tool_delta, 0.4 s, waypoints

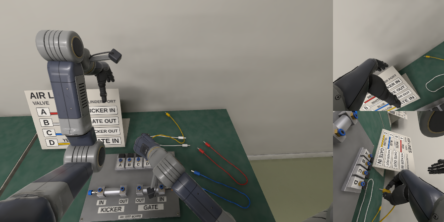R -73 559 320, 15 74 65, -93 -11 34, 0, tips 16 36 124, 16 59 125, 6 45 63, -10 43 56, -22 42 51. L -218 352 437, 0 100 0, 5 0 -100, 96, tips 15 12 123, 21 -106 124, 4 -106 125, -13 -107 122, -28 -104 102. Base. Camera 695, 0 74 68, 100 0 0

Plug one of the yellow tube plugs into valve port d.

R531500497498484484499t501515495i502485494m500500500r500499500l500500500 L500500500500500500500 B500500500
